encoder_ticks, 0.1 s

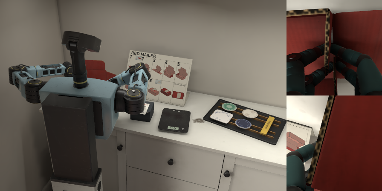R joints 94 1 -119 98 31 -84 14, 531 38 61, 86 -6 -50, -7 97 -24, 22, tips 19 -18 130, 19 21 132, -19 2 128, -19 -17 135. L joints 82 53 -93 95 83 -80 -46, 498 254 16, 2 1 -100, -1 100 1, 0, tips 18 -1 126, 19 -14 128, -19 -5 129, -19 8 130. Torso joints 729. Base. Camera -1089 -471 1056, 85 14 -51, 17 -99 1
3115,2054,690,3164,2403,1094,2211,22,19,-18,130,19,21,132,-19,2,128,-19,-17,135,2978,2647,985,3131,2992,1139,1523,0,18,-1,126,19,-14,128,-19,-5,129,-19,8,130,729,0,0,2048

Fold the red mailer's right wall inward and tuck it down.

3115,2052,693,3154,2416,1101,2196,21,19,-18,131,19,20,132,-19,0,128,-19,-8,133,2969,2640,980,3115,2994,1144,1514,0,18,-15,117,19,2,121,-19,23,110,-19,-24,110,728,0,0,2048
